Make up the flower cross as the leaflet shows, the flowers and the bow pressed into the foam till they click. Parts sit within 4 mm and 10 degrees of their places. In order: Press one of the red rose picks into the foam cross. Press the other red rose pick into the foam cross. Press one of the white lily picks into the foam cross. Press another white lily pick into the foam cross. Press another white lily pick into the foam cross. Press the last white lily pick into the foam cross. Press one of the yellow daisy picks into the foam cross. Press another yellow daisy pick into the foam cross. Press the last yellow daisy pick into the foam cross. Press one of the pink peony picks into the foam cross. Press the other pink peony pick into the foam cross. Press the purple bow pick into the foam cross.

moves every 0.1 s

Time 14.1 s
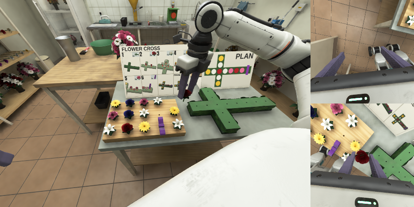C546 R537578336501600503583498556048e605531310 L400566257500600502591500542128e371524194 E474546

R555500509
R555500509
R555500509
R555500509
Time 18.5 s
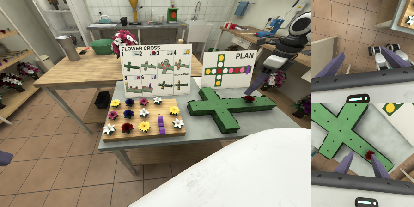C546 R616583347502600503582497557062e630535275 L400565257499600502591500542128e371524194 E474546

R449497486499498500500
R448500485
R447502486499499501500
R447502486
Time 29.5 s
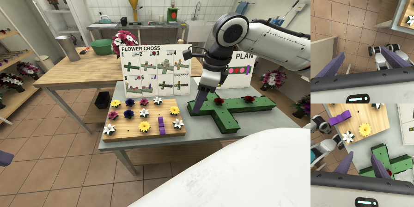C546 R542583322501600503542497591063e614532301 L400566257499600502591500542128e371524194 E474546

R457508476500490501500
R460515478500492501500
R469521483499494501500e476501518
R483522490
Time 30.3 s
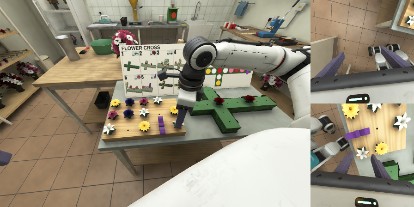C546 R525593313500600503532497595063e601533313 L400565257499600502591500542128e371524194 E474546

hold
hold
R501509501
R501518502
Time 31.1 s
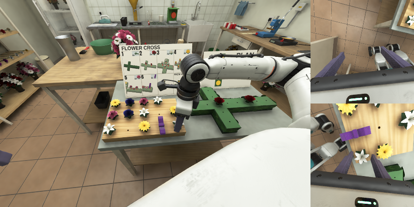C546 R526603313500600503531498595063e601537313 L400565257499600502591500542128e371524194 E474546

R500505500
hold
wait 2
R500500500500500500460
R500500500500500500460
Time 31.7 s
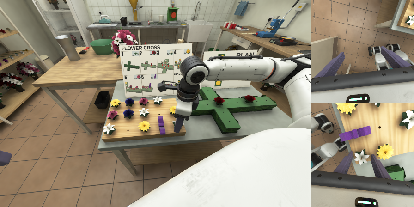C546 R526604313500600503532497595063e601537313 L400565257499600502591500542128e371524194 E474546

R500500500500500500460
hold
R500500500500500500490
R500500500500500500490
R500493500500500500490
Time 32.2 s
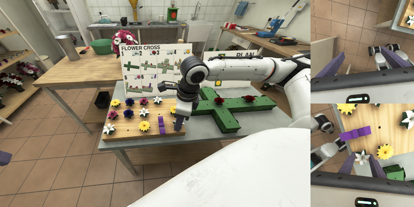C546 R526604313500600503532497595049e601537313 L400565257499600502591500542128e371524194 E474546

R499482500
R500470500
R502461500
R510458504
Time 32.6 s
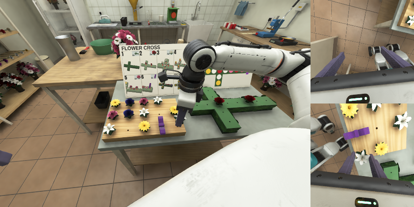C546 R526592313499600503532497595049e601533313 L400565257499600502591500542128e371524194 E474546

R521459510
R533467516e523490481
R542479520
R547491523
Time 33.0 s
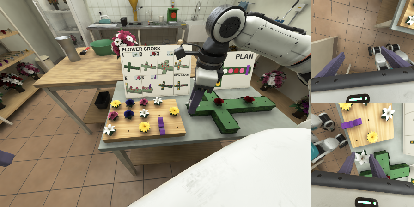C546 R539579320499600503531498595049e611531305 L400566257499600502591500542128e371524194 E474546

R549498524
R550500524
R549502523
R548502523
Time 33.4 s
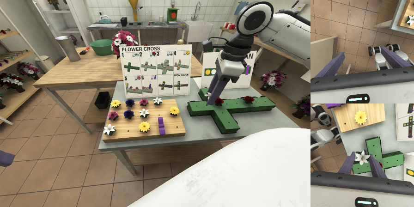C546 R561579330499600502531498595049e622533291 L400566257499600502591500542128e371524194 E474546

R548500524
R548499524
R549499523e507505486
R549500521
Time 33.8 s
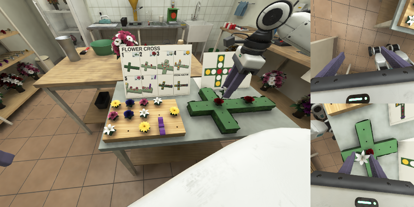C546 R582578340499600502531498595049e627534283 L400566257499600502591500542128e371524194 E474546

R547501520
R539504517
R527508513
R514507508
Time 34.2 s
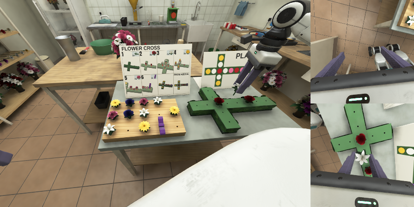C546 R599579347499600502532498595049e628534281 L400565257499600502591500542128e371524194 E474546

R505503504
R501501501
hold
hold
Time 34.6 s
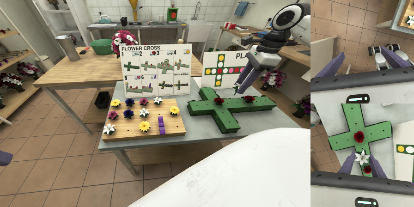C546 R601580348500600503532497595049e628534280 L400565257499600502591500542128e371524194 E474546

R499508500
R498517501
R499521500
R499521500
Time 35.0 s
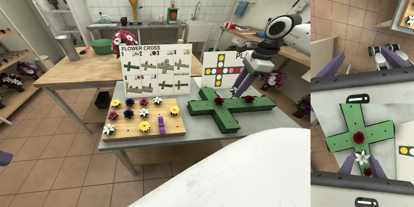C546 R600587348500600503532497595049e628534279 L400565257499600502591500542128e371524194 E474546

R499520500
R499519500
R500512500
hold
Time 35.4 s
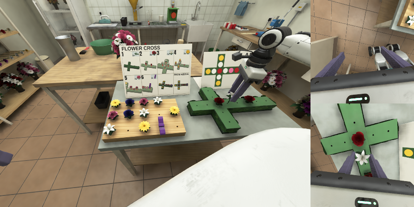C546 R600594348500600503532497595049e629534278 L400565257499600502591500542128e371524194 E474546

hold
hold
R501501500
R501503500
R501506500
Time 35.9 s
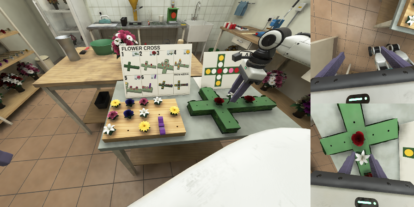C546 R600595348500600503532497595049e629534278 L400565257499600502591500542128e371524194 E474546

R500508500
R500512500
R500515500
R500516500
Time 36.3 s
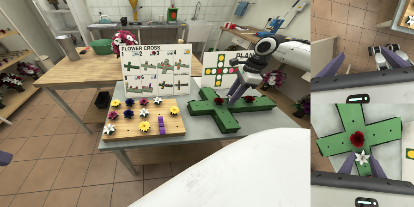C546 R600600348500600503532497595049e629534277 L400565257499600502591500542128e371524194 E474546

R499514500
R499508500
hold
hold
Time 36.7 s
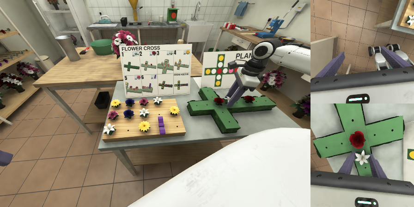C546 R600602348500600504532497595049e629534277 L400565257499600502591500542128e371524194 E474546

R499504500499500500515
R499504500499500500514
hold
hold
R500498501
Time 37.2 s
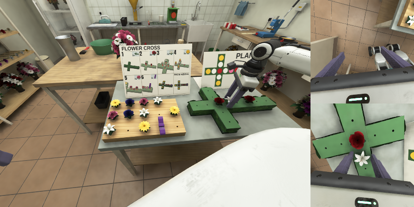C546 R600603348500600503532497595063e629534277 L400565257499600502591500542128e371524194 E474546

R500487500
R500476501
R497466500
R491461498
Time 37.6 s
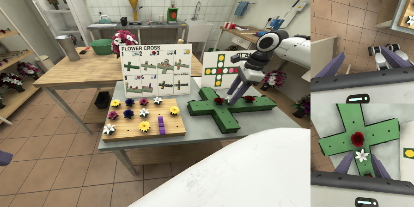C546 R599594348500600503532497595063e629534278 L400565257499600502591500542128e371524194 E474546

R475468495
R459480492
R451491491
R449498492
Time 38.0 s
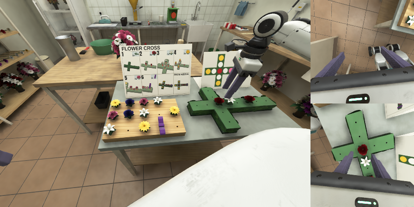C546 R584584345500600503532497595063e626534284 L400565257499600502591500542128e371524194 E474546

R449500492
R450499491
R449498491
R448498491e478499529 Le500500499
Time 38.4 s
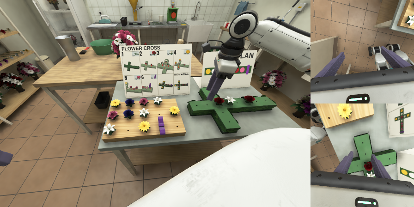C546 R562583342501600503532497595063e619535296 L400565257499600502591500542128e371524194 E474546

R448500492
R449500492
R449501491
R449501491
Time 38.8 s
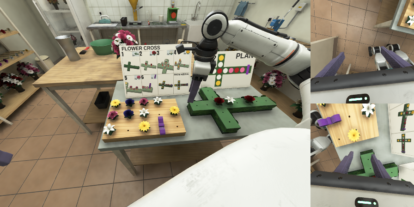C546 R539583338501600503532497595063e606535310 L400565257499600502591500542128e371524194 E474546

R449500491
R449500490e461497523
R448499491e459495521
R448500492e455495519
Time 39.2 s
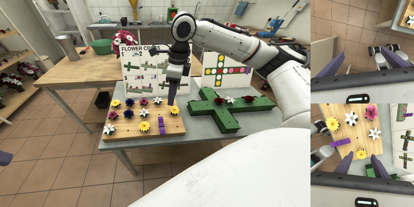C546 R516583334501600503532497595063e588534321 L400565257499600502591500542128e371524194 E474546

R448502491e456490515
R450506490e458490511 Le500502501
R453511492
R457516495
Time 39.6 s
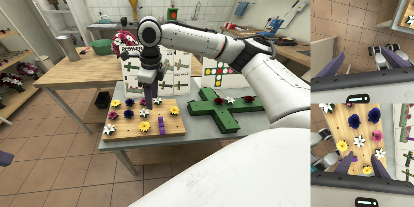C546 R494586330501600503532497595063e568532326 L400566257499600502591500542128e371524194 E474546

R470519497
R485519498
R496512499
R499504500
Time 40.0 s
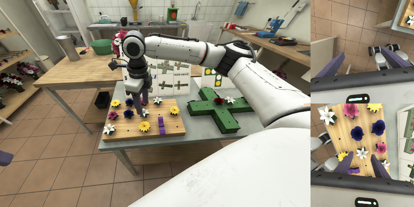C546 R486593329500600503532497595063e560535327 L400565257499600502591500542128e371524194 E474546

hold
hold
R502509500
R503518499
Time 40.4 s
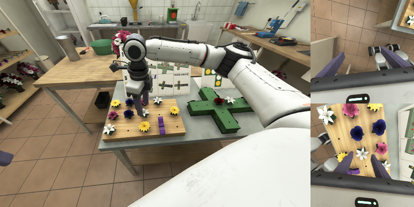C546 R486596329500600503532497595063e561536327 L400565257499600502591500542128e371524194 E474546

R502522499
R500521500
R500516501
R501510500
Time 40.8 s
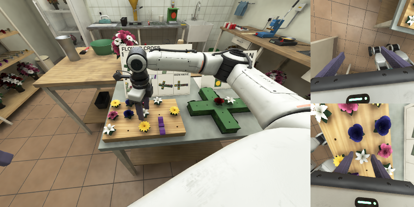C546 R486604329500600503532497595063e562540327 L400565257499600502591500542128e371524194 E474546

R501504500
R500501500
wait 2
R500500500500500500460
R500500500500500500460
R500500500500500500460
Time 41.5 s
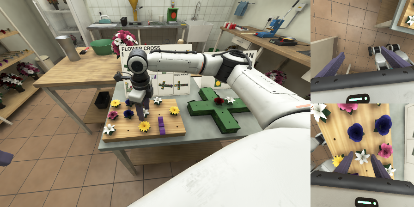C546 R486605329500600503532497595059e562541327 L400565257499600502591500542128e371524194 E474546

hold
R500500500500500500460
R500500500500500500490
R500493500500500500490
